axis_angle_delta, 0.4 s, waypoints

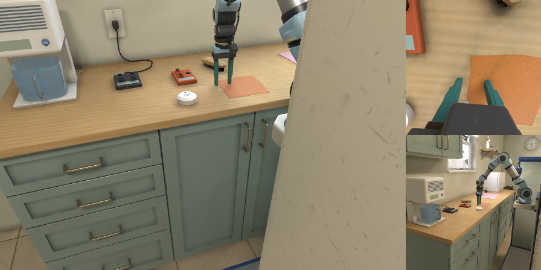R 215 -595 919, 0 0 -100, -100 8 0, 41. Camera 603 342 1375, -25 -78 -57, -95 32 -1

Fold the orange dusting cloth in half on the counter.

position: 0.0 0.0 -0.4; rotation: 0.83 0.52 0.22 0.5
